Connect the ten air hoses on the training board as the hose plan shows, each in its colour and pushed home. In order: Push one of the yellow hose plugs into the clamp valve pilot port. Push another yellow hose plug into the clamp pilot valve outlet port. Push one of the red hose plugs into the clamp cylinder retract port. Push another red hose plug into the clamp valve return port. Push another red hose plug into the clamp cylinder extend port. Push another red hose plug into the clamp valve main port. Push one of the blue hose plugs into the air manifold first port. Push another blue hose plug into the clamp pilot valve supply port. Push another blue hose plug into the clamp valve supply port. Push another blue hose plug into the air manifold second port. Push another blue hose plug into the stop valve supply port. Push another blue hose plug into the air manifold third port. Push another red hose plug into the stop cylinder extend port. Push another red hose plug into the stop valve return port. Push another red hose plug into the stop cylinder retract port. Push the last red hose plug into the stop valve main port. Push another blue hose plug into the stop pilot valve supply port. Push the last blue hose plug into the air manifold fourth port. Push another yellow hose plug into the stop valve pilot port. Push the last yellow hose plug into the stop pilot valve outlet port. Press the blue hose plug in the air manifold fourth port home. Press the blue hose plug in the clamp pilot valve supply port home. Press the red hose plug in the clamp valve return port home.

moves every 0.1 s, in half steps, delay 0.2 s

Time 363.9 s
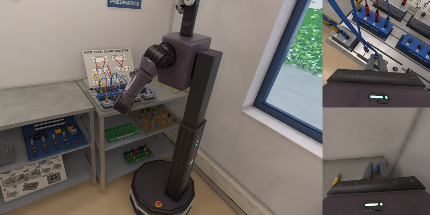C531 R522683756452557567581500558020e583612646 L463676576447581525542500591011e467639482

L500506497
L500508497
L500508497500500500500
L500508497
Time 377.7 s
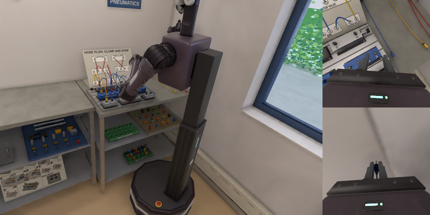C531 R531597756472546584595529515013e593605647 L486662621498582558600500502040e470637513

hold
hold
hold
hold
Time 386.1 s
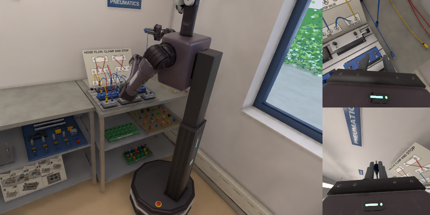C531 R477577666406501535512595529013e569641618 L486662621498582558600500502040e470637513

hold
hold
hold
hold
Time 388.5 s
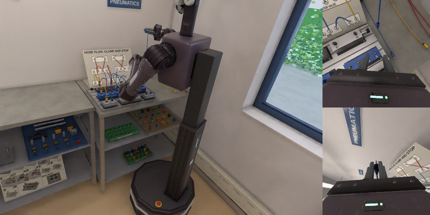C531 R477577666406501535512595529013e569641618 L486662621498582558600500502040e470637513

hold
hold
hold
hold
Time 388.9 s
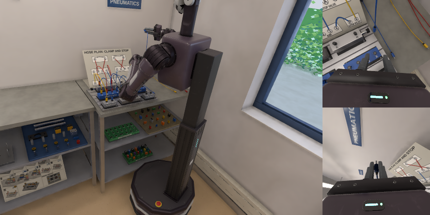C531 R477577666406501535512595529013e569641618 L486662621498582558600500502040e470637513

hold
hold
hold
hold
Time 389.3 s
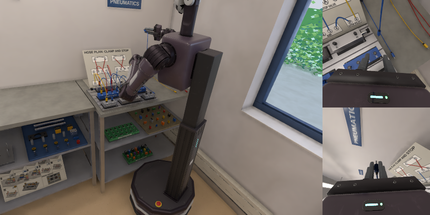C531 R477577666406501535512595529013e569641618 L486662621498582558600500502040e470637513

hold
hold
hold
hold
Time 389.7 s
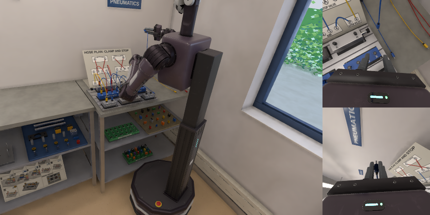C531 R477577666406501535512595529013e569641618 L486662621498582558600500502040e470637513

hold
hold
hold
hold
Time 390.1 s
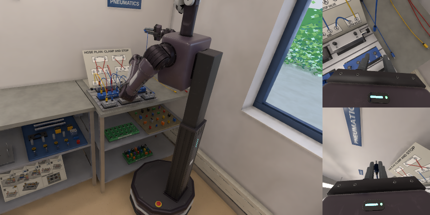C531 R477577666406501535512595529013e569641618 L486662621498582558600500502040e470637513

hold
hold
hold
hold
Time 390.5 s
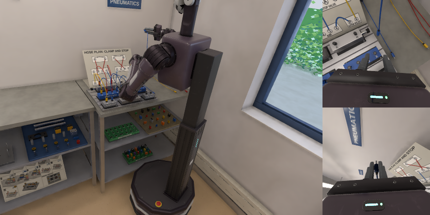C531 R477577666406501535512595529013e569641618 L486662621498582558600500502040e470637513

hold
hold
hold
hold
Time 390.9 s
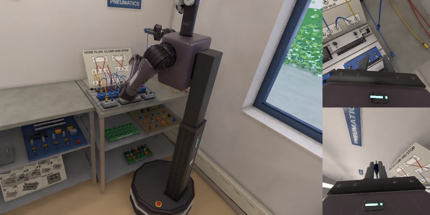C531 R477577666406501535512595529013e569641618 L486662621498582558600500502040e470637513

hold
hold
hold
hold
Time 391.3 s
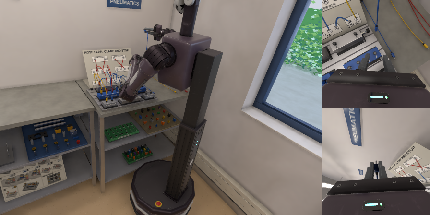C531 R477577666406501535512595529013e569641618 L486662621498582558600500502040e470637513

hold
hold
hold
hold
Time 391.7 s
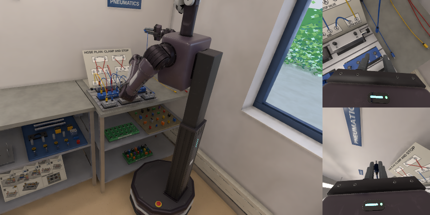C531 R477577666406501535512595529013e569641618 L486662621498582558600500502040e470637513

hold
hold
hold
hold
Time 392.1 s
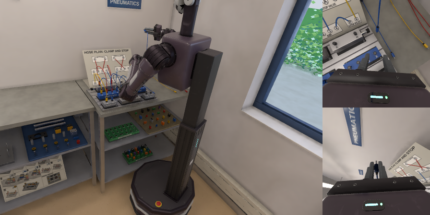C531 R477577666406501535512595529013e569641618 L486662621498582558600500502040e470637513

hold
hold
hold
hold
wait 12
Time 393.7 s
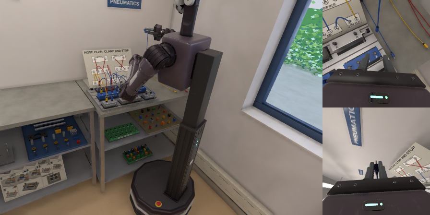C531 R477577666406501535512595529013e569641618 L486662621498582558600500502040e470637513

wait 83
L498506510500500500494
L496516525
L497524535
L501530543500500500504
L501532548
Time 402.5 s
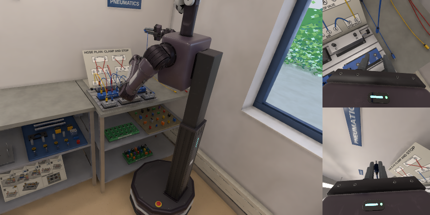C531 R477576666406501535512595529013e569641618 L485663624498582557600500502040e469636514

L501528551
L499522547
L498512542501500499494
L499504534
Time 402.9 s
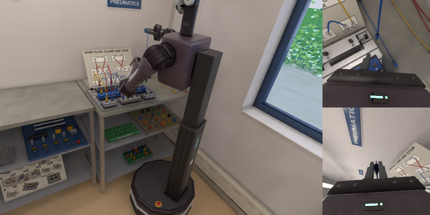C531 R477577666406501535512595529013e569641618 L485670635499582557600500502034e468633521

L497500527
L499498525
L499498525
L499500523
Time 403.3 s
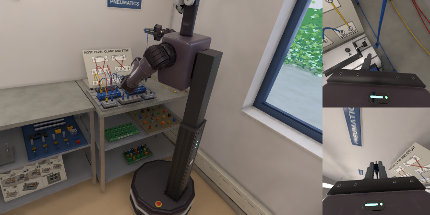C531 R477577666406501535512595529013e569641618 L485673643499582557600500502028e469630528

L499500517
L500500511
L500500508
hold
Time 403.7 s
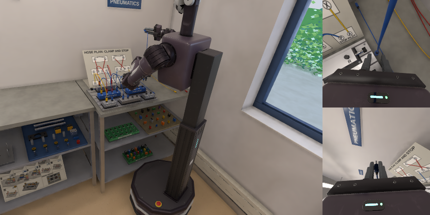C531 R477577666406501535512595529013e569641618 L484673649499582557600500502028e471627532

hold
L502498496501500501472
hold
L500498497
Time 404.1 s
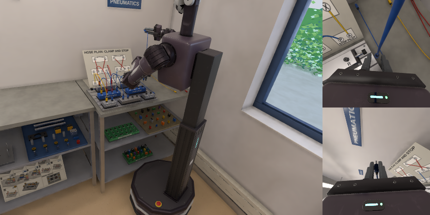C531 R477577666406501535512595529013e569641618 L484673650499582557600500502028e471626534

hold
hold
hold
hold
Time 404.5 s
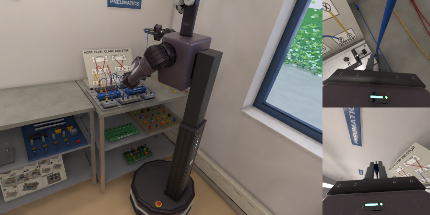C531 R477577666406501535512595529013e569641618 L484673650499582558600500502011e471626533

hold
hold
hold
L502496496
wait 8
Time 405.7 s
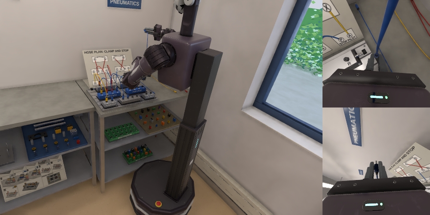C531 R477577666406501535512595529013e569641618 L484673650499582558600500502011e471626533

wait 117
R503502494499498499500 L502494493503498500500
R506508492496494496500 L503488489504496502500
R509512489493492493500 L505482485507494502500
R510516488492490488500 L508476482510492502500
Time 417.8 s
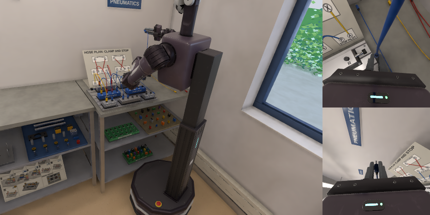C531 R478577666406502534513595528013e570641618 L484672650498581558600500503011e471627533

R509520486489488485500e531474537 L508472476513490505500
R505526485485486484500e546466544 L508468471513490505500
R498534480480486481500e549458547 L511464465513488505500
R491538476477488478500e544452551 L513462461513488505500
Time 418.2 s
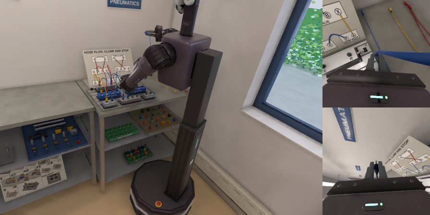C531 R480581664404513526519596522013e574637624 L486667646492576564599502510011e468629527

R478540474474490478500e540442553 L512464457510490505500
R469542475473492479500e536436554 L508468455508490503500
R460544474473496479500e518440549 L503470456506490503500
R453548472471498480500 L501472453503492503500
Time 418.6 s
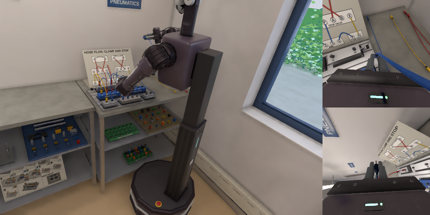C531 R476590660406532513533594506013e585626634 L488659637484570569598504518011e464631519

R446548471470502482500e467470533 L501476453499494501500
R442546469471504483500e463468531 L500482456496494501500
R443544468471508483500 L500484456496494501500
R445544466470510485500e444490516 L499490455494494500500
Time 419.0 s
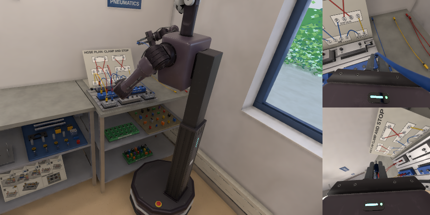C531 R465601655412547504547587485013e583616643 L489654627479569569597506524011e462633512

R445546464471510486500e446492512 L496494455494494500500
R449548465471512486500 L495494456494494500500
R455546463471514486500 L493496454493494498500
R461546460471516486500 L493500454492492500500
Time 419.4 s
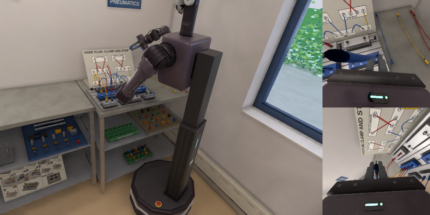C531 R452611649418558498554575463013e572612648 L488652618476572565596507528011e466637506

R468548459474516486500e455510490 L495502453492492500500
R473548459474516486500e468498497 L494504452493492498500
R482548460474518486500 L491508451494490497500
R492550459474520486500 L489510453494488497500
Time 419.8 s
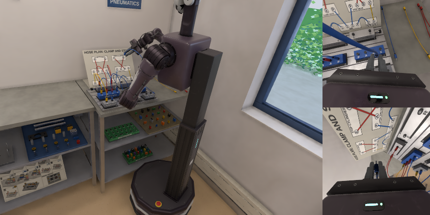C531 R443622641425565494556559441013e561615646 L486652608473576559594507533011e472641500

R501552453474520486500 L491510451494486497500
R508552452475520488500 L492508450496486496500
R516550453477522486500 L491510449496486496500e511506465
R522552453478522485500 L491512449497484497500
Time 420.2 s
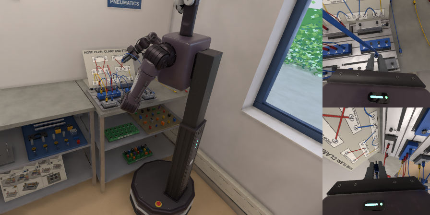C531 R441634632430571490550539423013e557618643 L484654598470579553591506541011e475644493

R530554450478522485500 L487514450499482496500
R539558451478524485500 L485516451500482494500
R546558450479524486500 L488518451500482494500
R549554450481524488500 L491516454502480496500
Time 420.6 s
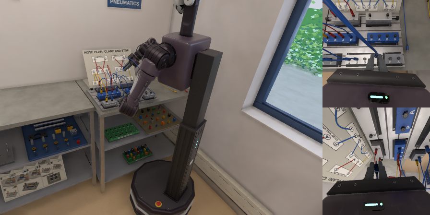C531 R446646623437577489539519410013e558623639 L481657587467581548585504552011e475643484

R547546460484522488500 L493512463502480496500
R539538472486520488500 L496510471502484496500
R529536481492512494500 L498508477
R522536483 L496506484500498500500
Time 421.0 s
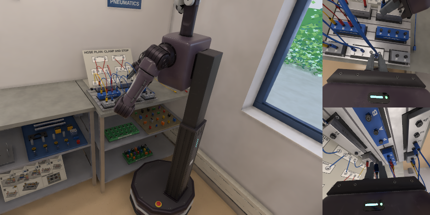C531 R456658614442581489522503403013e565629635 L479660578463582544577500564011e470640475

R515532489500500500500 L499504490
R509526495
R504514499 L503500500
hold
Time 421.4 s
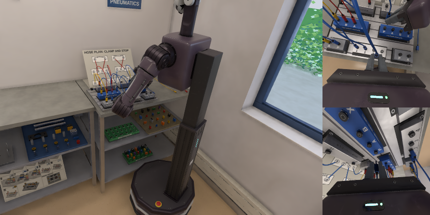C531 R460665611443582489519500402013e571631632 L478662576462582543575500566011e468638472

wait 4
L501500499
R501500499
L501500499
hold
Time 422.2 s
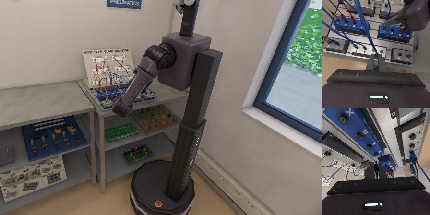C531 R460667611443582489519500402013e572631632 L479662576462582543575500566011e468638472

hold
R500500497
R500506497
R502510496
R502510496
R503510497
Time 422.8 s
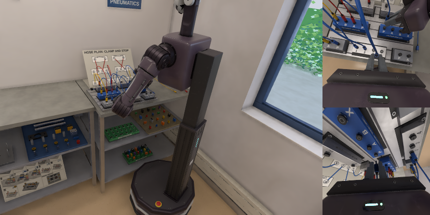C531 R460667611443582489519500402013e572632631 L479662576462582543575500566011e468638473

R501510499
R500508500
R500506500
R501506499
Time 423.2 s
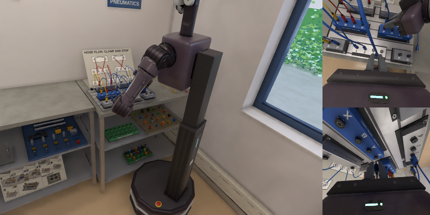C531 R460670611443582489519500402013e573632631 L479662576462582543575500566011e468638473

R501506499
R501506499
R503506497
R503506497
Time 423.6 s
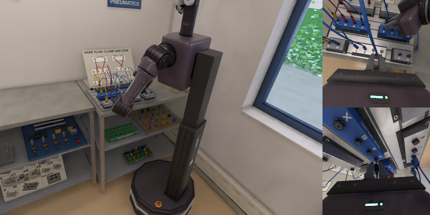C531 R460672611443582489519500402013e574632630 L479662576462582543575500566011e468638473

R501508499
R501508499
R501508499
R501510499
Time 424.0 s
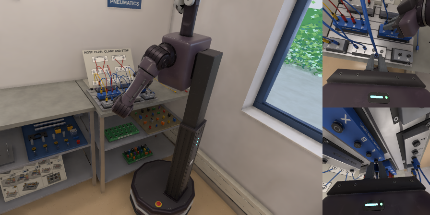C531 R460673611443581489519500402013e574632630 L479662576462582543575500566011e468638473

R501508499
R501498499
hold
hold
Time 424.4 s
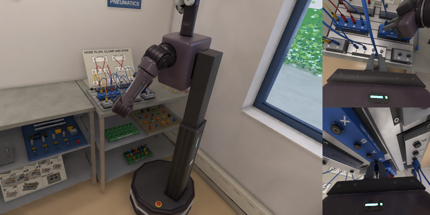C531 R460674611443581489519500402013e575633630 L479662576462582543575500566011e468638473

hold
hold
hold
hold
R500502497
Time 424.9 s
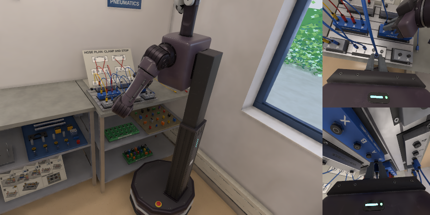C531 R460674611443582489519500402013e575633630 L479662576462582543575500566011e468638473

R499508499
R500510497
R500514497
R500516497
R501518499
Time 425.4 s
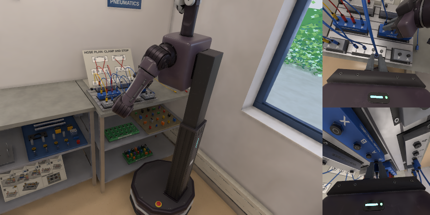C531 R460674611442581489519500402013e575633630 L479662576462582543575500566011e468638473

R501520499
R501518499
R500518497
R500522497
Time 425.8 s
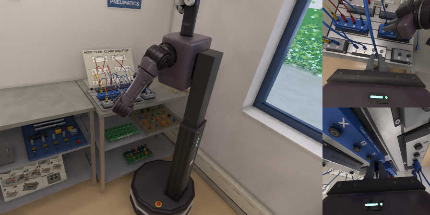C531 R460676611442581489519500402013e575633630 L479662576462582543575500566011e468638473

R500526497
R499500499500500497500
hold
hold
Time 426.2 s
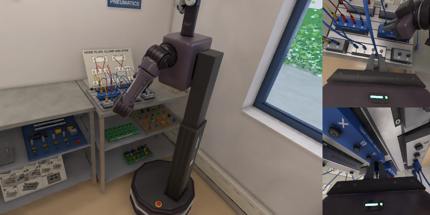C531 R460676611441580489519500402013e576633629 L479662576462582543575500566011e468638473

hold
hold
hold
hold
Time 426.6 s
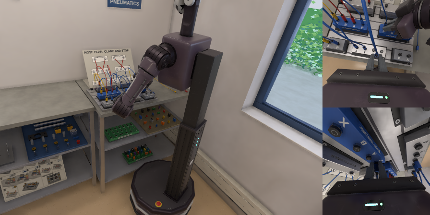C531 R460676611443581489519500402013e575633630 L479662576462582543575500566011e468638473

R500498497501500499500
R500496497
R500494497500500500500
hold
R500492497
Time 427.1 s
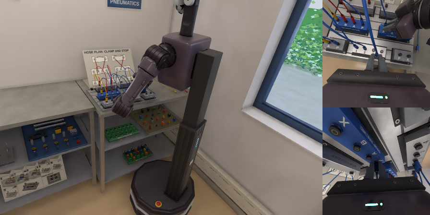C531 R460676611444582489519500402013e575633630 L478662576462582543575500566011e468638473

R503498497500500500500
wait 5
R503498497500500500514
R502498496500500500509
hold
hold
hold
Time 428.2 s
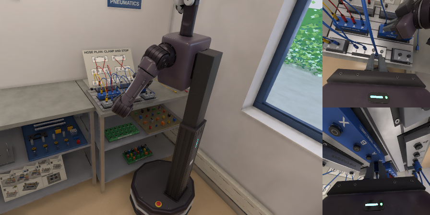C531 R460675611444582489519500402013e575633630 L478662576462582543575500566011e468638473

hold
R501498501
R507488502
R515472502
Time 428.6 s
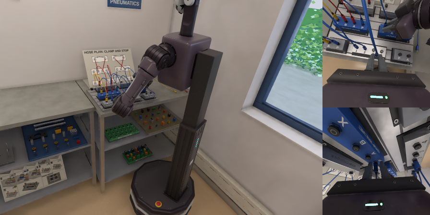C531 R460675610444582489519500402022e575633630 L479662576462582543575500566011e468638473

R524456505
R529446508
R521462505
R507486502
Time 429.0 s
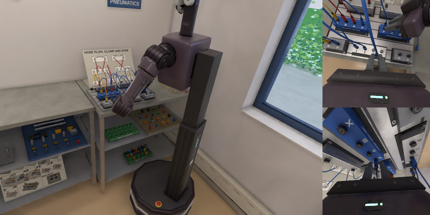C531 R463670611444582489519500402022e576631631 L478662576462582543575500566011e468638473

hold
hold
hold
hold
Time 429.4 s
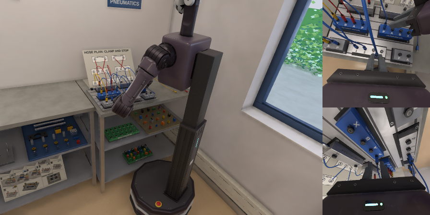C531 R465665612444582489519500402022e577630633 L479662576462582543575500566011e468638473

R508480514503492503500
R514464530508482503500
R515468535511474503500
R511478533513470505500
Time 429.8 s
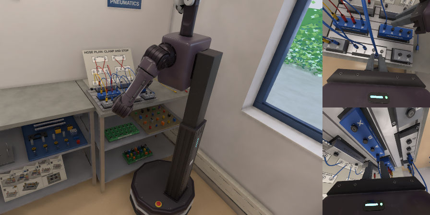C531 R466662615443581488523502403022e577629634 L478662576462582543575500566011e468638473

R511482533515466505500
R511480533517466506500
R510482537517468506500e513462529 L499500499500496500500
R508484541517468506503 L496500501500490500500
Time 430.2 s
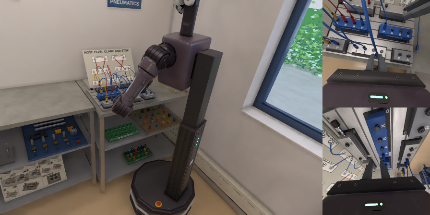C531 R469657622444581483546513412022e580623639 L479662576462582543575500566011e468638473

R508484544517468506500e509466522 L496500504500488500500
R508484544517468509500 L494500505500488500500
R508484544518470511500 L494502505501488501500
R511486542517470509503 L494504503501486501500
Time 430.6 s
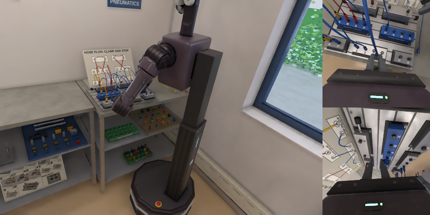C531 R471654631444581480564526428022e582615644 L478662577460582540571500571011e468638475

R511486542518470508495 L493502504500484500500
R508484544519470509500 L493504504500486500500
R505486544519470512500 L493504504500486500500
R504490543519470512505 L493502504501486499500
